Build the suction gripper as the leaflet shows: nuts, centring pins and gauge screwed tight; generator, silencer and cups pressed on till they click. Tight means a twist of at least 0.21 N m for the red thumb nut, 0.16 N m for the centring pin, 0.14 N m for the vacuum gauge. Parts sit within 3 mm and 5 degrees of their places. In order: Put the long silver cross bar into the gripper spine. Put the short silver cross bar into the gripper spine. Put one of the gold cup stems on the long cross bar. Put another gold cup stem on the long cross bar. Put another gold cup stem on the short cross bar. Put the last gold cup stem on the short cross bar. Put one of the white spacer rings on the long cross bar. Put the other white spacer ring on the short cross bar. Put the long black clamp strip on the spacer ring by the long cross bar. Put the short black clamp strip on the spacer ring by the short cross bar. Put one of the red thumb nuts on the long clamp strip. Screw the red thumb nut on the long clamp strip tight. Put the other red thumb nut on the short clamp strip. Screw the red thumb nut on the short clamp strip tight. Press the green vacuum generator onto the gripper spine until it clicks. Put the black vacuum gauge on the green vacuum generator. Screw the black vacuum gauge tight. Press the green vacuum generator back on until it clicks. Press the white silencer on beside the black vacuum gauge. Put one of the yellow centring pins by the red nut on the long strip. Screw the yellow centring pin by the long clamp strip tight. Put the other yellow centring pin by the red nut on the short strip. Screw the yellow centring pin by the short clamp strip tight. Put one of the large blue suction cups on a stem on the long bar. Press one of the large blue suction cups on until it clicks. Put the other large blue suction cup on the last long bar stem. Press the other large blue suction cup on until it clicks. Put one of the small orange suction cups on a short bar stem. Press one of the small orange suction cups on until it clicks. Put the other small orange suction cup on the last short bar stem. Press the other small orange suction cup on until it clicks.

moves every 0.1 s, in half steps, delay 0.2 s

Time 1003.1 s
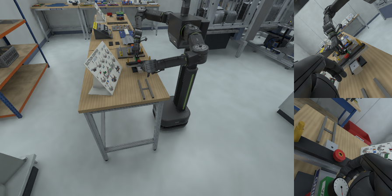C542 R481645554500600499482499402028t513518604i521559605m505559605r491536547l481535542e489574647 L503630461493594533522534409052t513493605i520429606m506428605r491466555l482467550e579585442

R502496504
hold
R500494503
R500494503
R500494503
R503494502
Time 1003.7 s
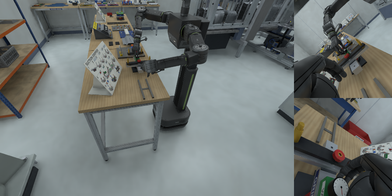C542 R480644555500600499482499402028t513518604i521559605m505559605r491536547l481535542e489574647 L503630461492594533522534409052t513493605i520429606m506428605r491466555l482467550e579585442

hold
R503496502
hold
hold
hold
R503496502
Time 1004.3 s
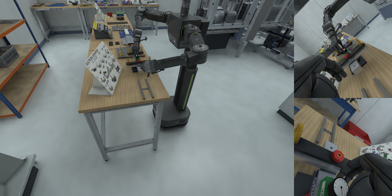C542 R480644555500600499482499402028t513518604i521559605m505559605r491536547l481535542e489573648 L503630461493594533522534409052t513493605i520429606m506428605r491466555l482467550e579585442

R503494502
R503490502
R503488502
R502486501
R500484503
R500484503
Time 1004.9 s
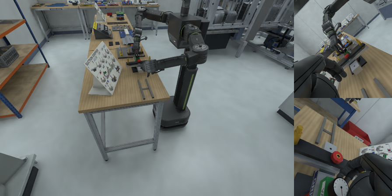C542 R481642554500600499482499402028t513518604i521559605m505559605r491536547l481535542e489572648 L503630461493594533522534409052t513493605i520429606m506428605r491466555l482467550e579585442

R502486504
R503488502
R503490502
hold
hold
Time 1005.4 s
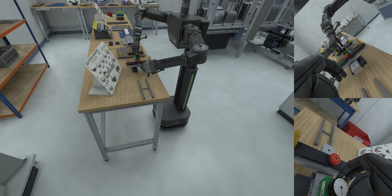C542 R480640555500600499482499402028t513518604i521559605m505559605r491536547l481535542e490571648 L503630461493594533522534409052t513493605i520429606m506428605r491466555l482467550e579585442

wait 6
R503500502
R503502502
R503504502
R502506504
R502506504
R502506504
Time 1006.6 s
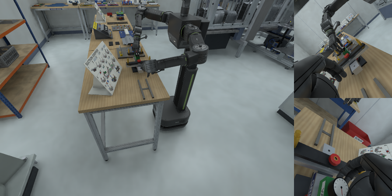C542 R481640554501600499482499402028t513518604i521559605m505559605r491536547l481535542e490572648 L503630461493594533522534409052t513493605i520429606m506428605r491466555l482467550e579585442

R500506503
R500506503
R502508501
R503506502
R503506502
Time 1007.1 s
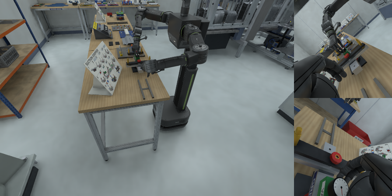C542 R480642555500600499482499402028t513518604i521559605m505559605r491536547l481535542e489573648 L503630461493594533522534409052t513493605i520429606m506428605r491466555l482467550e579585442

R502506504
R502508504
R502506504
R502506504
R503506502
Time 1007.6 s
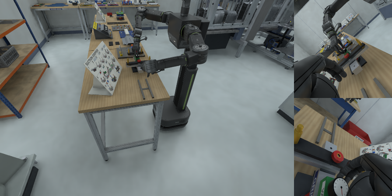C542 R480644555501600499482499402028t513518604i521559605m505559605r491536547l481535542e489574648 L503630461493594533522534409052t513493605i520429606m506428605r491466555l482467550e579585442

hold
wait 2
Rt503531488i497483494m500485494
R502504504t503533487i497482494m500484493
R502510504
R502512504
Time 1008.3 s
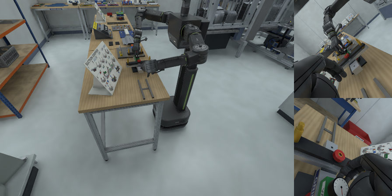C542 R481645554500600499482499402028t513518604i521559605m505559605r491536547l481535542e489574648 L503630461492594533522534409052t513493605i520429606m506428605r491466555l482467550e579585442

R501514506
hold
R502514504
hold
R501516506
hold
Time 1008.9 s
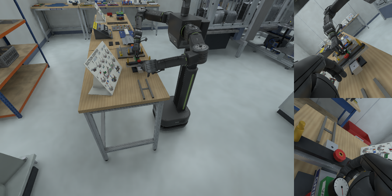C542 R481645554500600499482499402027t513518604i521558605m505559604r491536547l481535542e489575647 L503630461492594533522534409052t513493605i520429606m506428605r491466555l482467550e579585442

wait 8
R502512504
R500508503
R502506504
R502502504
R502498504
R501496506
